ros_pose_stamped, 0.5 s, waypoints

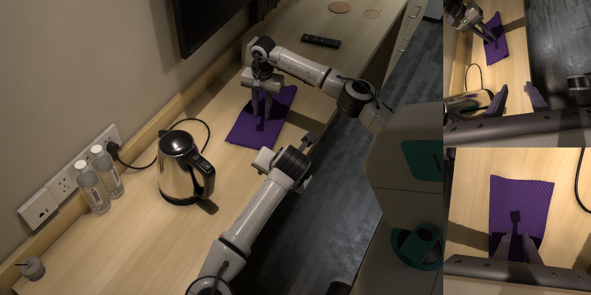R 620 -404 775, 0 0 -100, 99 14 0, 29. L 426 -105 890, 34 -41 -85, -94 -8 -34, 51. Camera 151 481 1739, 39 -53 -75, -84 -54 -5
right_pose: {position: {x: 0.6202, y: -0.4045, z: 0.7752}, orientation: {x: -0.655, y: -0.756, z: 0.001, w: 0.001}}
right_gripper: {position: 0.0295}
left_pose: {position: {x: 0.4260, y: -0.1051, z: 0.8901}, orientation: {x: 0.680, y: -0.679, z: 0.276, w: 0.023}}
left_gripper: {position: 0.0507}

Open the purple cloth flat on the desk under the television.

right_pose: {position: {x: 0.6200, y: -0.4039, z: 0.7636}, orientation: {x: -0.655, y: -0.755, z: 0.000, w: 0.001}}
right_gripper: {position: 0.0194}
left_pose: {position: {x: 0.4260, y: -0.1049, z: 0.8901}, orientation: {x: 0.678, y: -0.678, z: 0.284, w: 0.023}}
